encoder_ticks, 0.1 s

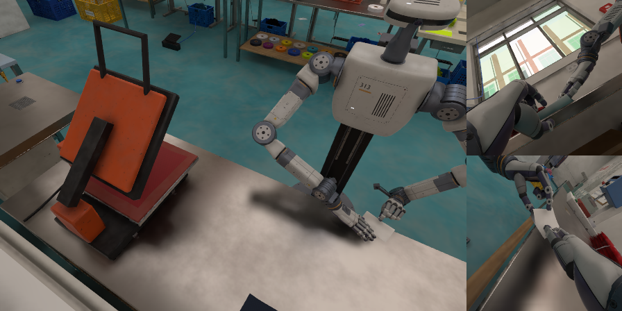R joints 50 21 -96 94 56 -27 -21, 392 104 721, 17 18 -97, -8 98 17, 29, tips 55 104 75, 27 143 97, 4 153 102, -17 145 97, -40 123 85. L joints -15 49 -64 92 -123 -82 147, 301 215 758, 92 -24 -31, -30 8 -95, 17, tips 15 -24 124, 15 -69 126, 6 -44 74, -10 -40 66, -22 -39 60. Torso joints 703. Base. Camera 1077 -57 1712, -60 -33 -73, -50 87 2
2616,2292,960,3117,2681,1742,1808,29,55,104,75,27,143,97,4,153,102,-17,145,97,-40,123,85,1880,2604,1315,3096,653,1116,3726,17,15,-24,124,15,-69,126,6,-44,74,-10,-40,66,-22,-39,60,703,0,0,2048

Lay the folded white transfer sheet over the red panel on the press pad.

2596,2288,968,3132,2631,1716,1838,27,55,104,75,29,138,102,4,153,102,-18,145,97,-40,123,85,1880,2604,1315,3096,653,1116,3726,17,15,-25,124,15,-69,126,6,-44,73,-10,-41,66,-21,-39,60,703,0,0,2048
